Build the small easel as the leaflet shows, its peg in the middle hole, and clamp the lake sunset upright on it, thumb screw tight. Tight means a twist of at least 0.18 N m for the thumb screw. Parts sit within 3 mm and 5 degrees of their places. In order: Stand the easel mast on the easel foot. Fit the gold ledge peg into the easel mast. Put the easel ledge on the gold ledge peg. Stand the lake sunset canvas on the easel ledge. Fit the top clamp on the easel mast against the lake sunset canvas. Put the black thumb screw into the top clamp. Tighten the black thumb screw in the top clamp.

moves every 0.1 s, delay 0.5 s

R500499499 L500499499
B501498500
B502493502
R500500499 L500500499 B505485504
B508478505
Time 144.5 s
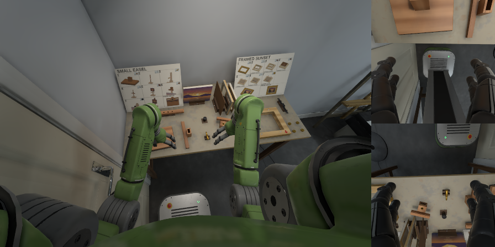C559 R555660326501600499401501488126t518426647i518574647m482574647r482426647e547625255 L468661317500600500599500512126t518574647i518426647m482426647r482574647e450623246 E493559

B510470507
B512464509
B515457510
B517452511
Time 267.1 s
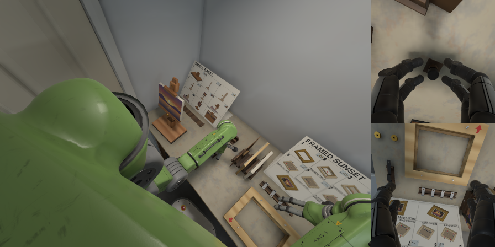C556 R606660251500600499425501566126t518426647i518574647m482574647r482426647e547624210 L546700335500600500451500413034t519525647i518475647m482475647r482525647e486636287 E542555

L499500499t500498500i500502500m500502500r500498500
Lt500495500i500505500m500505500r500495500
Li500505500m500505500r500495500
Lt500495500i500505500m500505500r500495500
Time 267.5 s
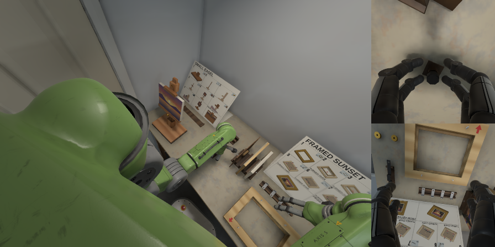C556 R606660251500600499425501566126t518426647i518574647m482574647r482426647e547624210 L546703335500600500451500413034t519525647i518475647m482475647r482525647e486636287 E542555

Lt500495500i500505500m500505500r500495500
Lt500498499i500503499m500503499r500497499
Lt500493497i500511496m500513495r500487495
Lt500487494i500520491m500522490r500478490
Lt500485493i500522489m500526488r500474488
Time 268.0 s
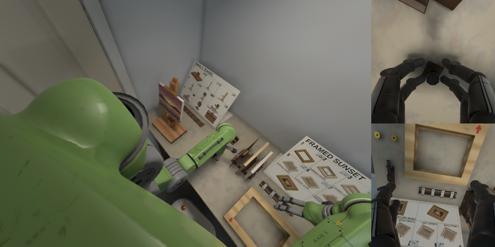C556 R606660251500600499425501566126t518426647i518574647m482574647r482426647e547624210 L546704335500600500451501413026t519521647i518479647m482479647r482521647e486637287 E542555

Lt500491496i500514493m500524489r500476489
Lt500496499i500506498m500522491r500478491
Lt500491496i500513494m500529486r500471486
Lt500486492i500520488m500536480r500464480
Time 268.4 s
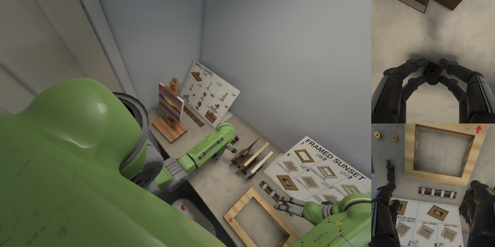C556 R606660251500600499425501566126t518426647i518574647m482574647r482426647e547624210 L546704335500600500451501413015t519516645i518485645m482481647r482519647e486637287 E542555

Lt500485492i500520487m500537479r500463479
hold
Lt500486492
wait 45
L500496499
L500491499
L499487499
L499484500
L500484500e502499502
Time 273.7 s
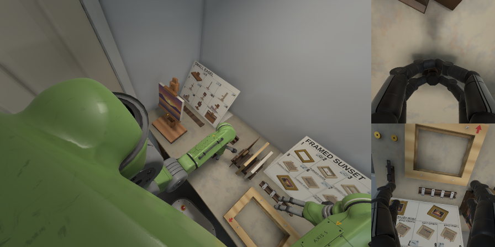C556 R606660251500600499425501566126t518426647i518574647m482574647r482426647e547624210 L546704335500600500451501413000t519507642i518497640m482483646r482517646e486637286 E542555

L500485500e502499502
L499490500e502499502
Le501499501
hold
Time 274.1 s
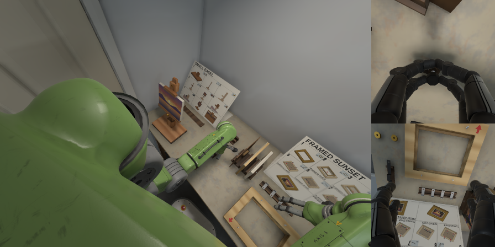C556 R606660251500600499425501566126t518426647i518574647m482574647r482426647e547624210 L546700335500600501451501413000t519507642i518497640m482483646r482517646e485636286 E542555

hold
hold
hold
hold
